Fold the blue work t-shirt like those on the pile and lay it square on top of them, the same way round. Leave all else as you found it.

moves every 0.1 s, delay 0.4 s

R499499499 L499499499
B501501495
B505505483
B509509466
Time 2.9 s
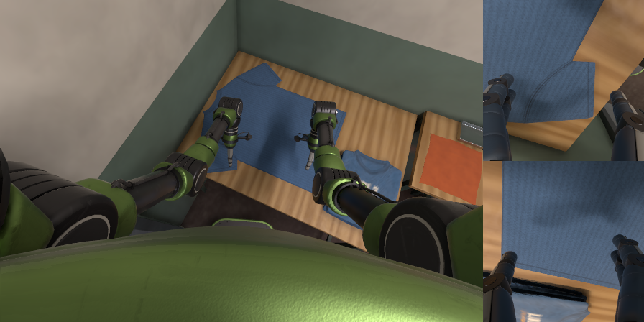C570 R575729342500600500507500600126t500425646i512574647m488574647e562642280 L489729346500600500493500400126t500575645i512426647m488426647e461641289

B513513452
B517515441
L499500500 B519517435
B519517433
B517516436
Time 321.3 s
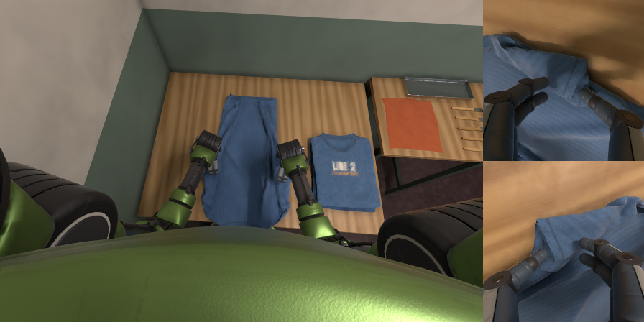C570 R545731318498595469472470409042t500470645i512529647m488529646e556651236 L468731326498595469486530594041t500529645i512472646m488471646e445651247

hold
R500500496t500503500i500495499m500497500 L499500496t500497500i500503500m500504500
R500501494t500510500i500494499m500490500 L498501494t500491500i500504500m500510500
R500502492 L498502492t500496500i500504500m500505500
R500502492t500504500i500495500m500496500 L498502492t500496500i500504500m500505500
Rt500503500i500496500m500497500 Lt500496500i500504500m500503500
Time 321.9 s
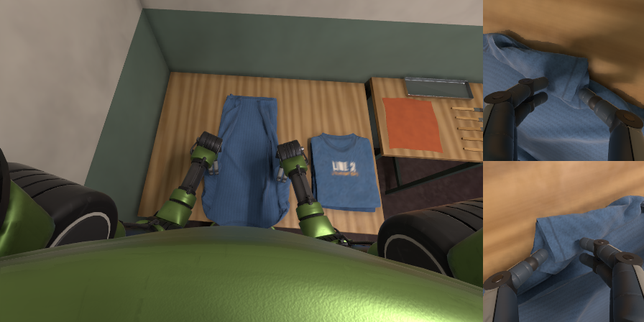C570 R545732318498595469472470409042t500470645i512529647m488529646e556651237 L468732326498595469486530594041t500529645i512472646m488471646e445651247

Ri500496500 Li500504500
Ri500499500 Lt500501500i500499500m500501500
Rt500508498i500495499m500494499 Lt500496499i500504500m500504499
Rt500502500i500499500m500499500 Lt500499500i500502500m500501500
Rt500505498i500495499m500496499 Lt500496499i500503499m500503499
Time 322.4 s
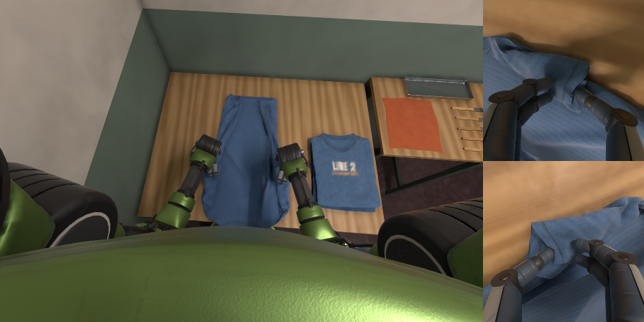C570 R545733315498595469472470409025t500479645i512522646m488520646e557651235 L468733324498595469486530594026t500522645i512478646m488479647e444651245

Rt500496502i500500501m500502501 Lt500491497i500506498m500507498
R500499498t500502501i500497501m500497501 L500499498t500497501i500504501m500504501
R500500497i500497501m500497501 L499499497t500498501i500502501
R500500495t500504500i500495500m500495500 L499499495t500500502i500502501m500502501
R500499495t500505500i500494500m500494500 L499499495t500497501i500504500m500505500
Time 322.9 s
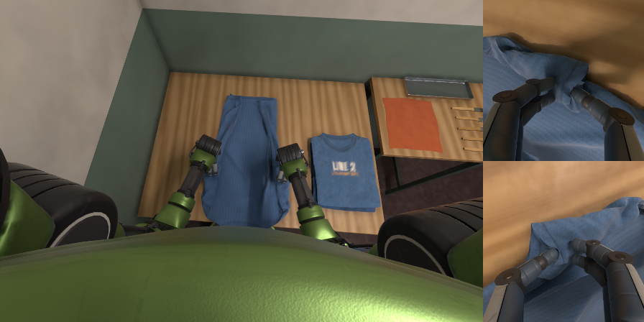C570 R545733315498595469472470409016t500484644i512518646m488516646e557651235 L468733324498595469486530594020t500519645i512481646m488482646e444651245

R500499495i500494500m500495500 L499500495t500496500i500504500m500505500
Rt500505500i500495500m500495500 Lt500495500i500505500m500505500
Rt500505500i500494500m500494500 Lt500495500i500505500m500505500
Rt500505500i500494500m500494500 Lt500495500i500505500m500506500
Rt500505500i500494500m500494500 Lt500495500i500505500m500506500
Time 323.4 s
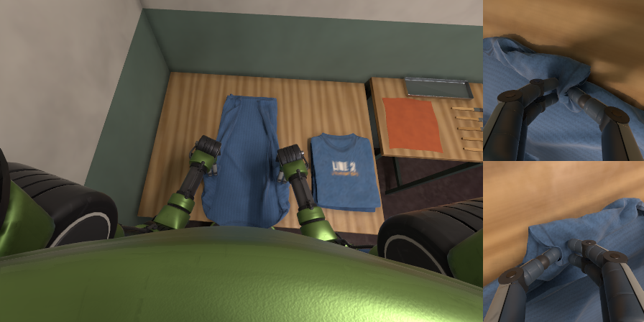C570 R545733314498595469472470409007t500488645i512512647m488511647e557651233 L467732322498595469486530594010t500514646i512486646m488488647e444651244

Rt500505500i500494499m500494499 Lt500494500i500505500m500506500
Rt500505500i500495499 Lt500493499i500506500m500507499
Rt500509496i500492497m500492497 Lt500498498i500507499
Rt500519489i500485492m500484492 Lt500498498i500508499m500505498
Rt500526482i500478487m500477487 Lt500489495i500507496m500510495
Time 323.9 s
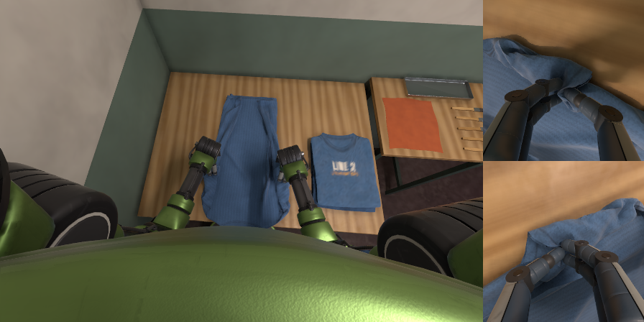C570 R545733314498595469472470409000t500494646i512505647m488505647e557651233 L467733322498595469486530594000t500509647i512491647m488493648e444651244

Rt500525484i500479488 Lt500479490i500512493m500515492
Rt500523485 Lt500471484i500519489m500522488
Rt500521487m500481489 Lt500470482i500521488m500524486
Li500520489m500524487
Ri500482490
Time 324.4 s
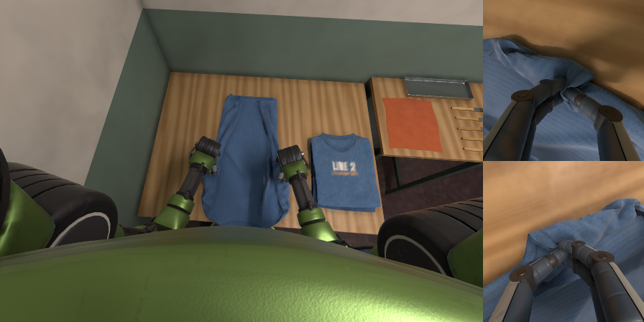C570 R545733314498595469472470409000t500499643i512500646m488500646e557651233 L467733322498595469486530594000t500510647i512495648m488496648e444651244

hold
R500497499501501500500 L500497499501500500500
R500493498502502500500 L499493498502499500500
R500489497503503500500 L498489498503497500500
R501485497504504500500 L498486498504496500500
R501483497505505500500 L499484498505495500500
R500481497505505500500 L500483497505495500500
R500481496505505499500 L500482497505495499500
